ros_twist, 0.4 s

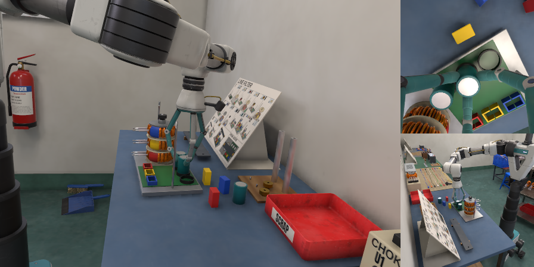R 489 -250 63, -4 0 -100, -97 -26 4, 28, tips 0 -19 198, 18 11 199, -19 11 199. Base. Camera 97 -971 373, 50 82 -27, 86 -50 9

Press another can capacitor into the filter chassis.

twist: {linear: {x: -0.001, y: 0.000, z: -0.019}, angular: {x: 0.00, y: 0.00, z: 0.00}}
gripper: {position: 0.013}
thumb: {thumb_x: 0.000, thumb_y: 0.000, thumb_z: 0.000}
index: {index_x: 0.000, index_y: 0.000, index_z: 0.000}
middle: {middle_x: 0.000, middle_y: 0.000, middle_z: 0.000}
cmd_vel: {linear: {x: 0.000, y: 0.000}, angular: {z: 0.000}}
